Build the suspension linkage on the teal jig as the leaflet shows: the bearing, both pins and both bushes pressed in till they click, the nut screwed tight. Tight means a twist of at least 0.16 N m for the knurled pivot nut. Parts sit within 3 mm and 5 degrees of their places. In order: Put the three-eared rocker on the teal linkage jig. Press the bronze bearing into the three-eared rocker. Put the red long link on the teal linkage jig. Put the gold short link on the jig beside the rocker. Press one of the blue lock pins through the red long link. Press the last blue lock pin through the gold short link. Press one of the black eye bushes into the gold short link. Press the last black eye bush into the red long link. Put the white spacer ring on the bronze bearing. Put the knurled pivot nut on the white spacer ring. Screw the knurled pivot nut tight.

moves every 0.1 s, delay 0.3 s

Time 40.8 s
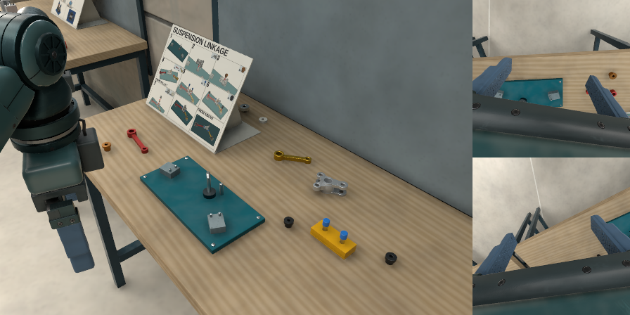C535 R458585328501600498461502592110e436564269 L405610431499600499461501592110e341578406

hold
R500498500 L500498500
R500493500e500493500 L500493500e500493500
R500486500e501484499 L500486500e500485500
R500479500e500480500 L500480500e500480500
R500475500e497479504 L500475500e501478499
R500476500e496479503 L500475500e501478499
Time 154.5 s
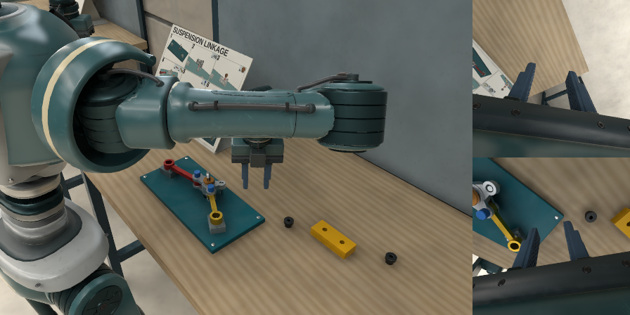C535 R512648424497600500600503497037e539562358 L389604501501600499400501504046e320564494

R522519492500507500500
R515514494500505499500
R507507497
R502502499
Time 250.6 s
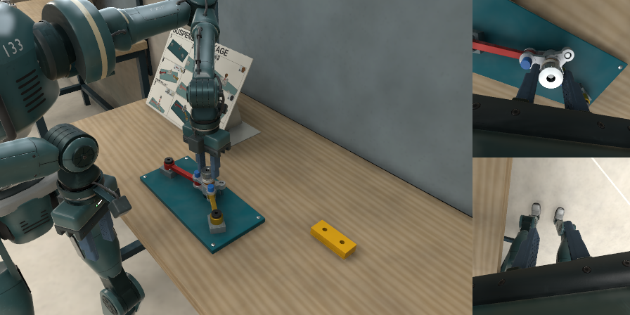C535 R442636375501600503468503405038e392562315 L488650441500600502564501423032e476568512

L499500500500555500500
L499500501500556500500
L500500501501556500500
L501500500500554500500
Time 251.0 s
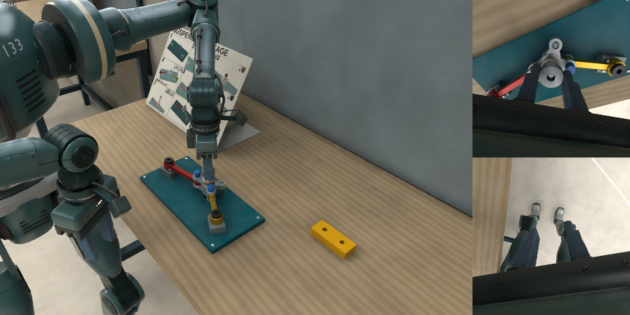C535 R442636375501600503468503405038e392562315 L485650438501600501488501401034e476568512

L500501500500555500500
L500500500500543500500
L500500500499521501500
L500500500500506500500
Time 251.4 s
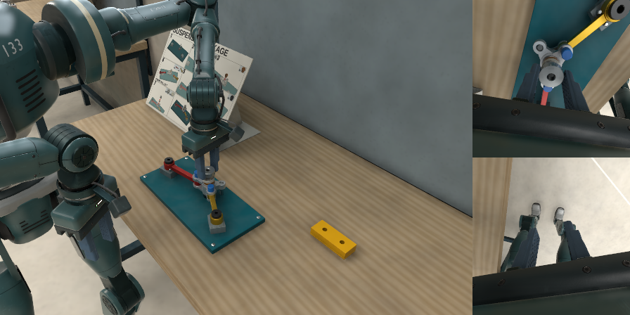C535 R442636375501600503468503405038e392562316 L481650438501600500419501442033e476568512

hold
hold
hold
hold
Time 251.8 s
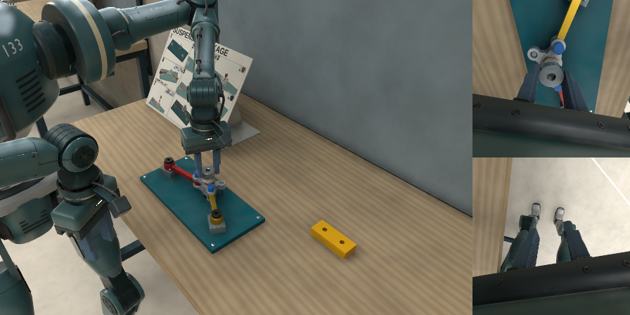C535 R442636375501600503468503405038e392562315 L480650439501600499406501466032e476568512

L500501500
hold
hold
L500501500500502500524
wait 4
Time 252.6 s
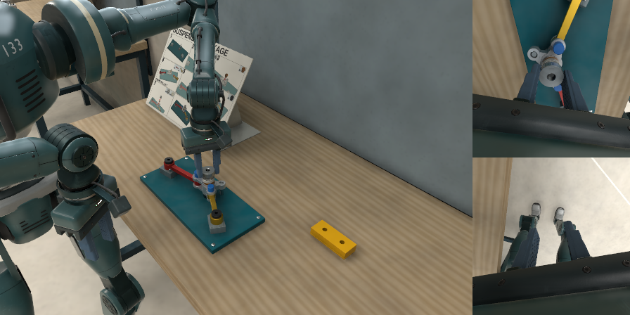C535 R442636375501600503468503405038e392562316 L480650439501600499406501466039e476568512

hold
L500495500
L500486500e497494503
L500475500e495487504
